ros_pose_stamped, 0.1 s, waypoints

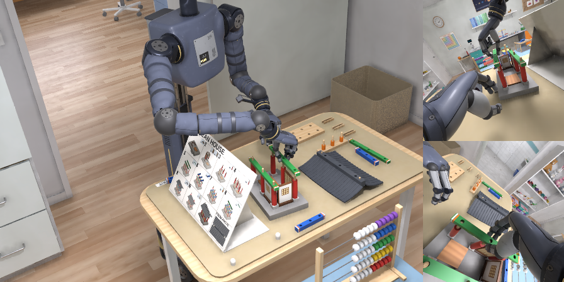R 571 -133 174, 2 -1 -100, 46 89 0, 13, tips 14 26 125, 23 55 125, 5 54 125, -10 43 56, -22 42 51. L 411 -20 122, 19 -43 -88, -89 30 -34, 31, tips 15 -23 124, 23 -69 125, 6 -70 125, -10 -40 66, -21 -39 59. Base. Camera 1393 -1426 1263, -56 62 -55, 77 63 -9
right_pose: {position: {x: 0.5712, y: -0.1333, z: 0.1745}, orientation: {x: 0.235, y: 0.972, z: -0.001, w: 0.011}}
right_gripper: {position: 0.0130}
right_thumb: {thumb_x: 0.0143, thumb_y: 0.0261, thumb_z: 0.1250}
right_index: {index_x: 0.0235, index_y: 0.0545, index_z: 0.1255}
right_middle: {middle_x: 0.0051, middle_y: 0.0535, middle_z: 0.1252}
right_ring: {ring_x: -0.0098, ring_y: 0.0429, ring_z: 0.0556}
right_little: {little_x: -0.0220, little_y: 0.0416, little_z: 0.0505}
left_pose: {position: {x: 0.4112, y: -0.0196, z: 0.1218}, orientation: {x: 0.539, y: -0.806, z: 0.241, w: 0.042}}
left_gripper: {position: 0.0313}
left_thumb: {thumb_x: 0.0145, thumb_y: -0.0233, thumb_z: 0.1242}
left_index: {index_x: 0.0233, index_y: -0.0694, index_z: 0.1250}
left_middle: {middle_x: 0.0060, middle_y: -0.0698, middle_z: 0.1252}
left_ring: {ring_x: -0.0098, ring_y: -0.0402, ring_z: 0.0660}
left_little: {little_x: -0.0211, little_y: -0.0390, little_z: 0.0595}
base: {forward: 0.0000, left: 0.0000, turn_left: 0.000}

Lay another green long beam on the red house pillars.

right_pose: {position: {x: 0.5713, y: -0.1328, z: 0.1740}, orientation: {x: 0.236, y: 0.972, z: 0.005, w: 0.011}}
right_gripper: {position: 0.0000}
right_thumb: {thumb_x: 0.0145, thumb_y: 0.0433, thumb_z: 0.1209}
right_index: {index_x: 0.0221, index_y: 0.0474, index_z: 0.1223}
right_middle: {middle_x: 0.0054, middle_y: 0.0436, middle_z: 0.1202}
right_ring: {ring_x: -0.0099, ring_y: 0.0431, ring_z: 0.0554}
right_little: {little_x: -0.0217, little_y: 0.0416, little_z: 0.0504}
left_pose: {position: {x: 0.4111, y: -0.0201, z: 0.1220}, orientation: {x: 0.535, y: -0.810, z: 0.237, w: 0.042}}
left_thumb: {thumb_x: 0.0147, thumb_y: -0.0225, thumb_z: 0.1242}
left_index: {index_x: 0.0233, index_y: -0.0689, index_z: 0.1250}
left_middle: {middle_x: 0.0060, middle_y: -0.0698, middle_z: 0.1251}
left_ring: {ring_x: -0.0098, ring_y: -0.0403, ring_z: 0.0652}
left_little: {little_x: -0.0209, little_y: -0.0390, little_z: 0.0595}
base: {forward: 0.0003, left: 0.0000, turn_left: 0.000}
